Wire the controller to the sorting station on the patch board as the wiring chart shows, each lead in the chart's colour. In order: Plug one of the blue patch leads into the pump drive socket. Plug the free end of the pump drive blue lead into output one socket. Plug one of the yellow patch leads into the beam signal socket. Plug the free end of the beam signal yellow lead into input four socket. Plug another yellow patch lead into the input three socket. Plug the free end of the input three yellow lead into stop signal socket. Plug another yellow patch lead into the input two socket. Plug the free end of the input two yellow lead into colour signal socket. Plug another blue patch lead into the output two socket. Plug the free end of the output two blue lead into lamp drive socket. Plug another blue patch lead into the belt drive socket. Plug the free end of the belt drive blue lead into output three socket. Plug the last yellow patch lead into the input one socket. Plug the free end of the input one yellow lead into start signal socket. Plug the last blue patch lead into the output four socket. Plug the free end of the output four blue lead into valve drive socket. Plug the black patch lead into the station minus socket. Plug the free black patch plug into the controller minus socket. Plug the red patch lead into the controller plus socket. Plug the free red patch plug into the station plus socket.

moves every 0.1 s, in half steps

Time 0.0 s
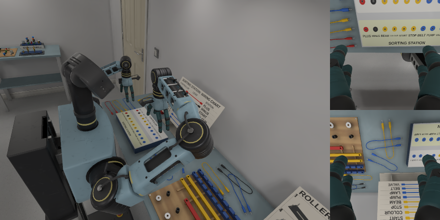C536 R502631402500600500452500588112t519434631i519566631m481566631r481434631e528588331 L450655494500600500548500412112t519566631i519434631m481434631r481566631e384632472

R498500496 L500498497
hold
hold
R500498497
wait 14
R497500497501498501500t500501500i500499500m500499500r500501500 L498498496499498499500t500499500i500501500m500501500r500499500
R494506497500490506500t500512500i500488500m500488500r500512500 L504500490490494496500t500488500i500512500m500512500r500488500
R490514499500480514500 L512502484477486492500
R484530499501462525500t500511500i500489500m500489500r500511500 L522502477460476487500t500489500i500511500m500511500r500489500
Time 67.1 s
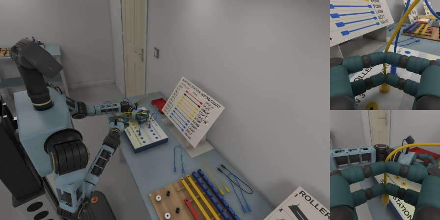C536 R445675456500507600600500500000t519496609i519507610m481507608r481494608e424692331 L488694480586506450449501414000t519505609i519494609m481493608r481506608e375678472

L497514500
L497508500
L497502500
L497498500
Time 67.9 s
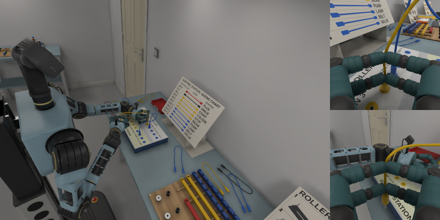C536 R446675456500507600600500500000t519496609i519507610m481507608r481494608e424692331 L488694481586507450449500414000t519505609i519494608m481493608r481507608e374679472

Lt500509500i500492500m500493500r500507500
L499500499500500500500t500510501i500490501m500491501r500509501
Lt500509502i500490502m500491502r500509502
Lt500503501i500495501m500495501r500505501
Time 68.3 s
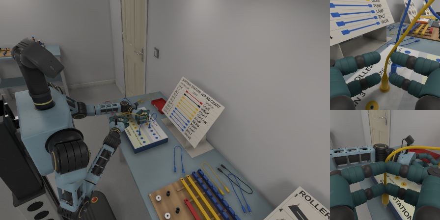C536 R446675456500508600600500500000t519496609i519507610m481507608r481494608e424692331 L488694481586507450450500414014t519515609i519485609m481485609r481514609e374679472

Lm500499500r500501500
Lt500505500i500494500m500494500r500506500
L493498502t500515505i500485505m500485505r500515505e493496507
L487496505t500525516i500473520m500473520r500527520
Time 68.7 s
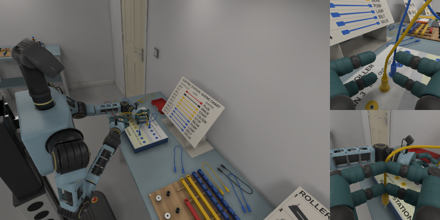C536 R446675456500508600600500500000t519496609i519507610m481507608r481494608e424692331 L488694481586507450450500414031t519524612i519477612m481477612r481523611e374679472

L480494509t500529521i500474521m500474521r500526521
L476494511i500481515
L471492514i500487507m500487507r500513507
L468490516i500493502m500493502
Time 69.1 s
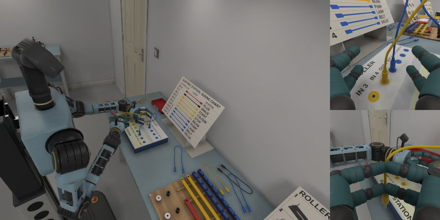C536 R446675456500507600600500500000t519496609i519507610m481507608r481494608e424692331 L483693483586507450450500414080t519549631i519453631m481453631r481547631e371678474

L464486518t500501500r500505501
L461482521
L455478524
L450476527
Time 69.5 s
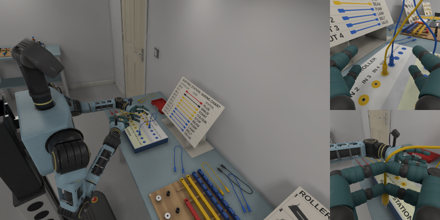C536 R446675456500507600600500500000t519496609i519507610m481507608r481494608e424692331 L476690488586507450450500414083t519550631i519451631m481451631r481550631e365678475

L441470530
L440468531
Re529502492 L457474522
Re560502486
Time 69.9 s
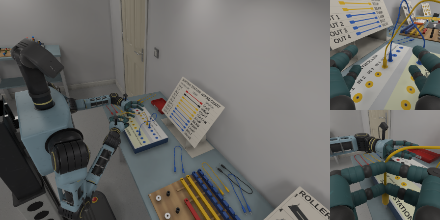C536 R445675456500508600600500500000t519496609i519507610m481507608r481494608e425692331 L467686493586507450450500413083t519550631i519450631m481451631r481550631e357676478

Re583500482
Re589496485 L501498496
R501500501e582494492 L494492500
R502504516501500499500e558496511 L464472518
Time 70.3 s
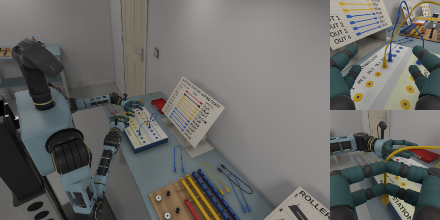C536 R446675457500508600600500500000t519496609i519507610m481507608r481494608e439692328 L466685493586507450450500414083t519550631i519450631m481451631r481550631e356676478

R507512537e535500533 L440456534
R513520565e524502562 L439456541
R520528590t500508494i500487490m500490492r500510492e524498586 L452466542
R526534612t500509492i500485488m500488490r500511490e524492605 L458470554
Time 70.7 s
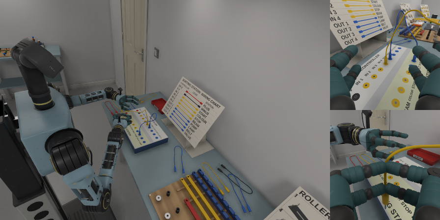C536 R448679469500507600600500500000t519496609i519507610m481507608r481494608e444692337 L456678501586507450450500414083t519550631i519450631m481451631r481550631e350672480

R528536622t500511491i500484486m500487488r500513488e525484614 L451466569
R522532620t500512489i500482483m500485486r500515486e522476614 L444462577
R514524607t500513488i500481481m500483484r500516484e516470606 L443462575
R508516587t500514487i500480479m500482482r500518482e510468589 L454468558
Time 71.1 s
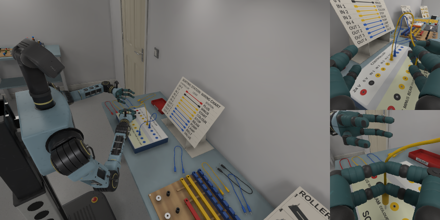C536 R452684488500507600600500500000t519496609i519506609m481507608r481494608e449688357 L448673513586507450450500414083t519550631i519450631m481451631r481550631e348667485

R505510571e505470573 L469478539
R503506555e503474561 L485488519
R501502542e501478548
R499500524e499486530 L499496499
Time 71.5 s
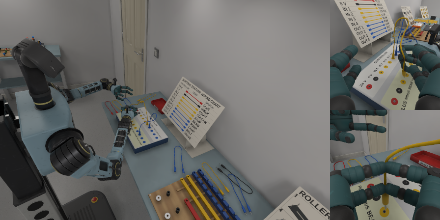C536 R453686501500507600600500500000t519496609i519506609m481507608r481494608e450684368 L444670519586507450449500414083t519550631i519450631m481451631r481550631e349665486

Re499492516
Rt500513488i500481482m500484484r500516484
R500498497t500510491i500485486m500487488r500513488
Rt500508494i500488491m500491493r500509493
Rt500507494i500489491
hold
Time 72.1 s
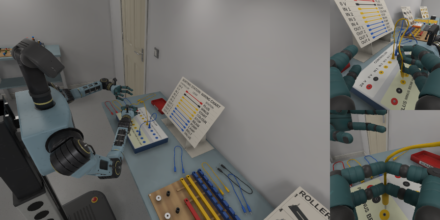C536 R453686502500507600600500500000t519495609i519506610m481507608r481494608e449683370 L444670519586507450449500414083t519550631i519450631m481451631r481550631e349665486

hold
L501498496
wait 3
R498506493
R495514490
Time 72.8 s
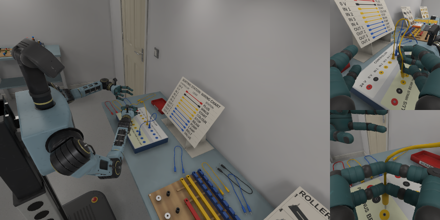C536 R453687501500507600600500500000t519495609i519506610m481507608r481494608e449683370 L444670519586507450449500414083t519550631i519450631m481451631r481550631e349665486

R495518490
R497516497
R499514501
R500512503
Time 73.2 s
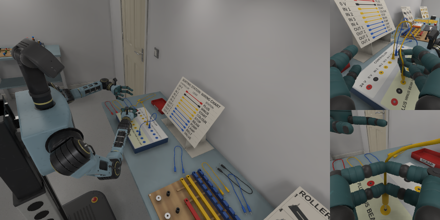C536 R452690501500507600600500500000t519495609i519506610m481507608r481494608e449683369 L444670519586507450449500414083t519550631i519450631m481451631r481550631e349665486

R499508499
R498506493
R498504484
R499504477
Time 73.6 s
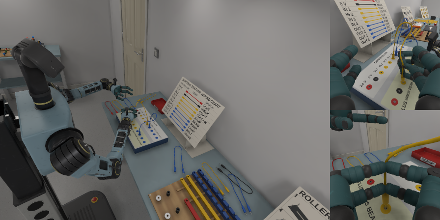C536 R452691501500507600600500500000t519495609i519506610m481507608r481494608e449683369 L444670519586507450449500414083t519550631i519450631m481451631r481550631e349665486

R501510479t500509493i500487489m500489491r500511491
R501514484t500510492i500485487m500487489r500513489
R501520490t500511490i500483485m500486487r500514487 L500498497
R500524494t500512488i500482482m500484484r500516484
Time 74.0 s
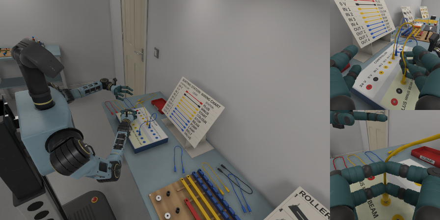C536 R452692498500507600600500500000t519496609i519506610m481507609r481494609e449684367 L444670519586507450449500414083t519550631i519450631m481451631r481550631e349665486

R500526494t500513487i500480480m500482482r500518482
R500530494t500514487i500480479m500482481r500518481
R501524496
hold
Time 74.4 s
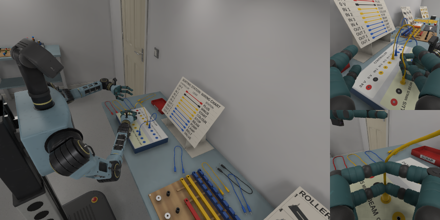C536 R452694498500506600600500500000t519496609i519506609m481507609r481494609e450684367 L444670518586507450449500414083t519550631i519450631m481451631r481550631e349665486

hold
hold
R501514496
R501508496
R501502496
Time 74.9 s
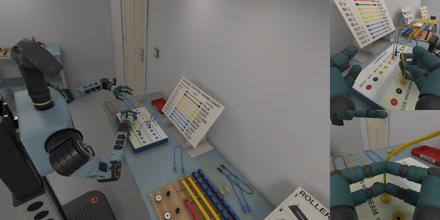C536 R452694498500506600600500500000t519496609i519506609m481507609r481494609e450684367 L444670518586507450449500414083t519550631i519450631m481451631r481550631e349665486

R501498496
hold
R500500494i500480480
Rt500508491i500486486m500487487r500513487
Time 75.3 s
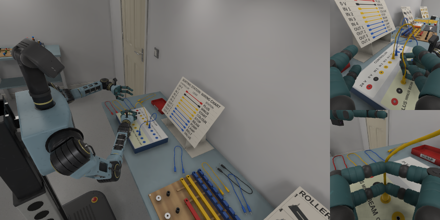C536 R452694498500507600600500500000t519496609i519506609m481507609r481494609e449685366 L444670519586507450450500414083t519550631i519450631m481451631r481550631e349665486

Rt500498497i500498495m500498496r500502496
Rt500491500i500507499m500507500r500493500
Rt500490500i500509500m500508500r500491500
Rt500492502i500509502m500509502r500491502
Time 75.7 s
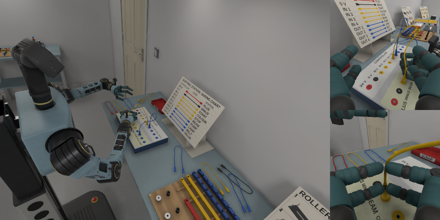C536 R452694498500507600600500500001t519491608i519508607m481509608r481491608e449685366 L444670519586507450450500414083t519550631i519450631m481451631r481550631e349665486

Ri500505501m500505501r500495501
Rm500502500r500499500
Rt500494500i500506500m500506500r500494500
R500496492t500486504i500515504m500514504r500486504
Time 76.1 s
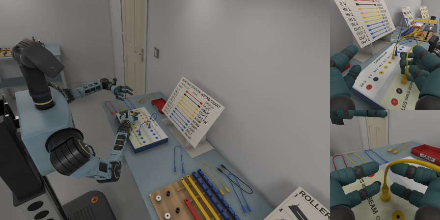C536 R452694498500507600600500500015t519484609i519516609m481516609r481484609e449685366 L444670519586507450449500414083t519550631i519450631m481451631r481550631e349665486

R500496483t500476515i500527519m500526519r500473519 Lt500494500i500506499m500506499r500494500
R499496475t500477520i500523521m500523521r500477521 L500500494t500488490i500513488m500513488r500488490
R499494469t500485516i500516516 L501500493501498501500t500486487i500514487m500514487r500488489
R499492466i500510507m500510507r500490507 L503502491t500484483i500516483m500516483r500483482
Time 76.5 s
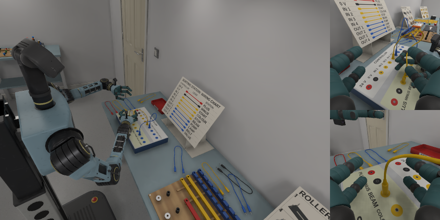C536 R452694494500507600600500500066t519458628i519541628m481541628r481459628e449686363 L445670518586507450450500414061t519539624i519461624m481461624r481540626e349665486

R499488463t500496503i500505503m500505503 L504504490502498504500t500488487i500512487m500512487r500487486
R499486458 L502508489503496506500t500490491i500510490m500510490r500489489
R500482453 L504508487504496507500t500491495i500509494m500509494r500491493
R498480446 L505508486504494507500t500492498i500509497m500509497r500492496
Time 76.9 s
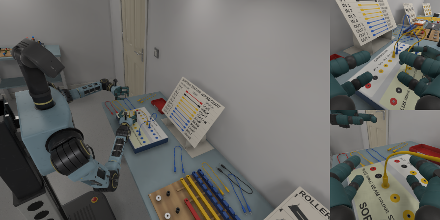C536 R452691488500507600600500500075t519454631i519546631m481546631r481454631e448689356 L445672517587510452452500413034t519525610i519474610m481474611r481526611e347665486

R498476441 L507508484506494508500t500497499i500503499m500503499r500493498
R498470432 L507510484505492510500t500497499i500504499m500504499r500497499
R499462425 L507510484506492511500t500498499i500502499m500502499r500498499e479490502
R500450412 L508510486506492511500t500496498i500506497m500506497r500495497
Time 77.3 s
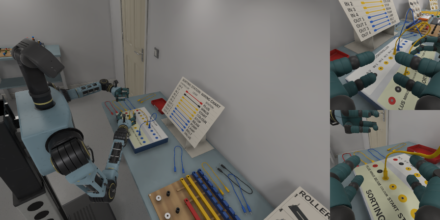C536 R452687476500508600600500500075t519454631i519546631m481546631r481454631e448691345 L447674515588517456455500410024t519520609i519480609m481480609r481521609e343664485

R499440405e505502419 L508508486506494511500t500499500i500502499m500502499r500497499
R495434410e502498425 L507508487503494508500i500500501m500500501r500499501
R488436417t500503497i500496495m500495495r500505495e497496434 L504508487504494507500r500501501
R472462413t500505495i500495494m500495494r500506493e478494424 L504508490503496506500i500499501m500499501
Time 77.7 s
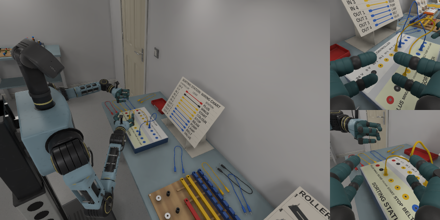C536 R451676460500508600600500500074t519455631i519545631m481545631r481455630e447691331 L448676513589523460459500409021t519518609i519481609m481481609r481518609e341663485

R455492405t500506492i500494491m500494491r500506491e462490406 L504506490
R454512415t500505491i500495491m500495491r500505491e459486412 L503504491502498504500
R463518437t500504497i500496500m500496500r500503500e468486432 L503502491
R479514467t500510498i500484497m500484497r500516497e482490464
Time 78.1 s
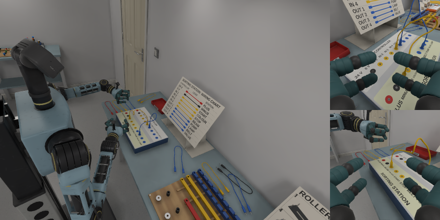C536 R444676446500507600600500500060t519462622i519538622m481538622r481462621e441689316 L449677512589526461460500408021t519519609i519481609m481481609r481519609e340662485

Rt500502499i500496499m500496499r500504499e492496485
Rt500508497i500487495m500487495r500513495
Rt500511495i500483492m500483492r500517492
R498500496t500496498i500507498m500507498r500493499
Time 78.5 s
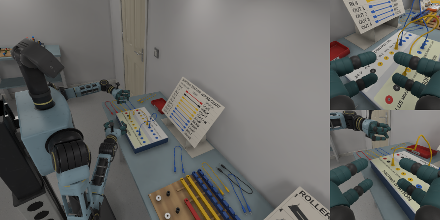C536 R443677445500507600600500500038t519471620i519525619m481525619r481475619e440689314 L449677512589526462460500408021t519519609i519481609m481481609r481519609e340662485

Rr500488500
B500504499
Rt500496500 B500510496
Ri500503500 B500517493
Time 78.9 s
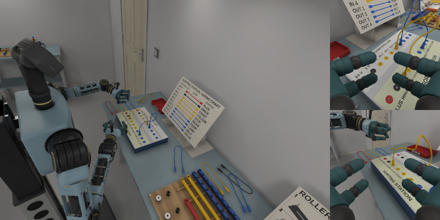C536 R443677445501507600600500499056t519463619i519536619m481535619r481465619e439688316 L449677512588526461460500408021t519519609i519481609m481481609r481519609e339662487

B500524490
B500531487
B501537485
B501543483
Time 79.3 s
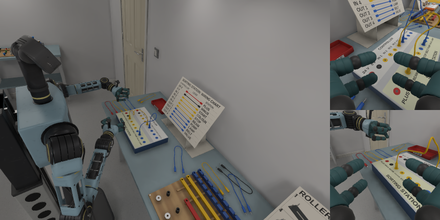C536 R438677453504507600600500496057t519463619i519537619m481537619r481463619e429688323 L446677520587526458457500410021t519519609i519481609m481481609r481519609e336662498

B501548480
B501553478
B501557477
B501561475
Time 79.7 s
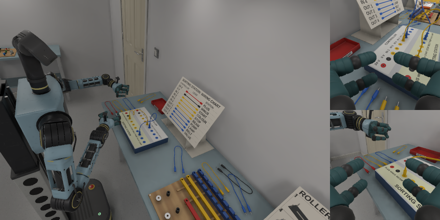C536 R430677467510507599599500490057t519463619i519537619m481537619r481463619e413688339 L442677534584526453451500413021t519519609i519481609m481481609r481519609e331662519

B501564474
B502566473
B502567473
B502567472
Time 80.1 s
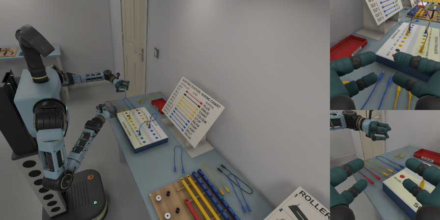C536 R421677486518507598598500482057t519463619i519537619m481537619r481463619e394689359 L439677552580526446444500417021t519519609i519481609m481481609r481519609e327663545

B501566472
B501565473
B501564474
B502561475
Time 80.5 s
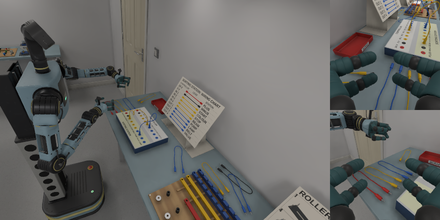C536 R414677503525507597597500475057t519463619i519537619m481537619r481463619e377688381 L437677567576526441439500421021t519519609i519481609m481481609r481519609e325662572

B502558477
B501554479
B500549480
B501543482
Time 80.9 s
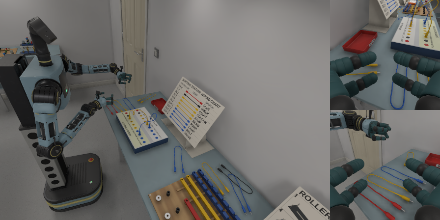C536 R409677522532507594595500468057t519463619i519537619m481537619r481463619e364688400 L436677585572526435433500426021t519519609i519481609m481481609r481519609e325662594

B501537484
B500531487
B500525490
B500518493
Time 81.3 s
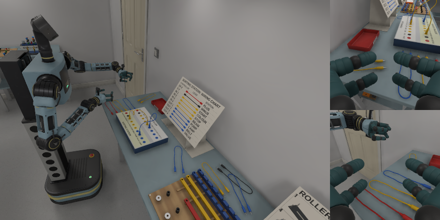C536 R407677532536507593593500464057t519463619i519537619m481537619r481463619e357688412 L436677593569526432430500429021t519519609i519481609m481481609r481519609e325662607

B500510496
hold
hold
hold
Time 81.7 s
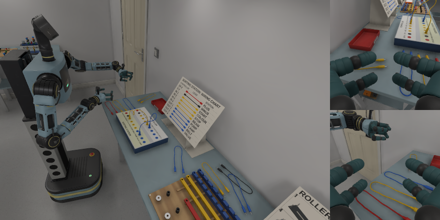C536 R406677534537507593593500463057t519463619i519537619m481537619r481463619e356688414 L436677594568526432430500429021t519519609i519481609m481481609r481519609e325662610

hold
hold
hold
hold
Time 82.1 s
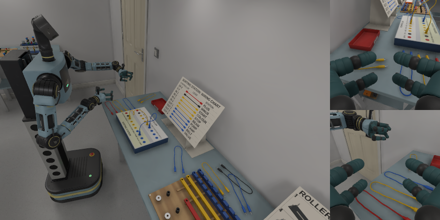C536 R406677534537507593593500463057t519463619i519537619m481537619r481463619e356689414 L436677595569526432430500429021t519519609i519481609m481481609r481519609e325662610

hold
R501502493499496499500 L497502486508506497500
R504504487497492500500 L498506473520516491500
R508506480493486499500 L497512456535530483500
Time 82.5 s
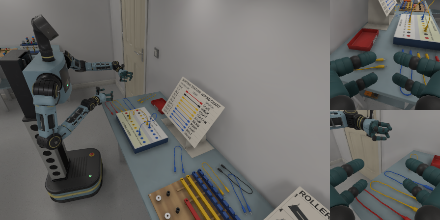C536 R406677533535508593594499465057t519463619i519537619m481537619r481463619e358688412 L436678593567528431427504432021t519519609i519481609m481481609r481519609e326663610

R512510473491480497500 L497514445547544476500
R515512467486472495500 L497516439556554470500
R516512466479466494500 L497516442558562464500
R517512464473460491500 L497514445557566463500
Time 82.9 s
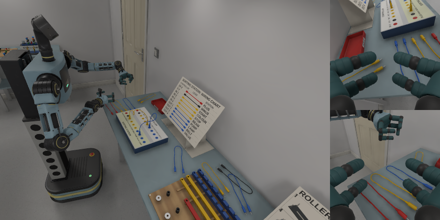C536 R408680529521515597598494480057t519463619i519537619m481537619r481463619e377679402 L436681583550541424414535462021t519519609i519481609m481481609r481519609e333663609

R517512464469460490500 L497512448557568463500
R522512463464462488500 L499512449554570463500
R522510465461464486500 L499510452553570462500
R518508470460464484500 L499510455550572462500
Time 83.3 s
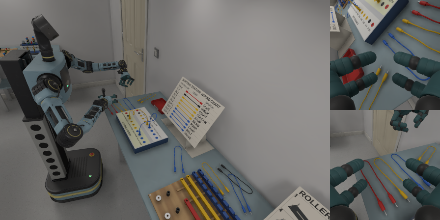C536 R412683523501534594599486504057t519463619i519537619m481537619r481463619e400656395 L435684574529558423421559515021t519519609i519481609m481481609r481519609e344662607

R512506473458464483500 L499508455547574462500
R508504477457466484500 L499510455546576463500
R508504477456470483500 L499510455544576465500
R509506479454472482500 L499510455544578465500
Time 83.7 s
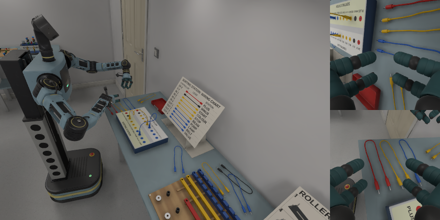C536 R414684518488557581594480528057t519463619i519537619m481537619r481463619e407647398 L435686566510574433454563563021t519519609i519481609m481481609r481519609e354660604

R509506479454476482500 L499508455543578466500
R509506479451478482500 L497510453542580468500
R509506479451480482500 L497510451542580470500
R511508477450484480500 L497512451542582470500
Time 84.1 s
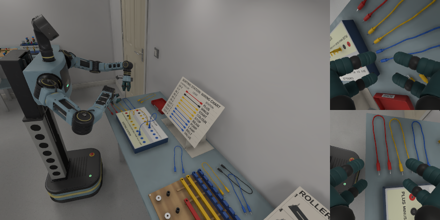C536 R416686513485579560586481547057t519463619i519537619m481537619r481463619e414643405 L435689559498588453504547588021t519519609i519481609m481481609r481519609e362657600

R511510477450486480500e540464557 L497514448542582473500
R511510477449488482500e537468560 L494520448543582475500
R511510474449490482500e534466565 L496526446543582478500
R511512474450494483500 L494538448543580480500
